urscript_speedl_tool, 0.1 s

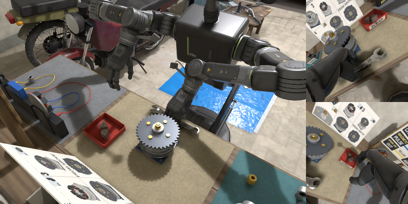R -112 531 645, 0 100 0, -59 0 -80, 59, tips 15 10 124, 24 83 125, 6 84 125, -10 40 66, -21 39 59. L 80 686 607, -8 100 6, 63 0 77, 35, tips 15 -22 124, 21 -71 125, 4 -72 125, -12 -72 122, -28 -74 109. Base. Camera 713, 0 70 71, 100 0 0

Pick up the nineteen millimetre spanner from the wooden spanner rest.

speedl(in_tool([0.000, 0.000, 0.000, 0.00, 0.00, 0.00]), a=5) # right
rq_move(100) # right
set_thumb([0.000, 0.000, 0.000]) # right
set_index([0.000, 0.000, 0.000]) # right
set_middle([0.000, 0.000, 0.000]) # right
set_ring([0.000, 0.000, 0.000]) # right
set_little([0.000, 0.000, 0.000]) # right
speedl(in_tool([0.003, -0.007, 0.007, 0.00, 0.00, 0.00]), a=5) # left
rq_move(164) # left
set_thumb([0.000, 0.000, 0.000]) # left
set_index([0.000, 0.000, 0.000]) # left
set_middle([0.000, 0.000, 0.000]) # left
set_ring([0.000, 0.000, 0.000]) # left
set_little([0.000, 0.000, 0.000]) # left
set_base([0.000, 0.000, 0.00])
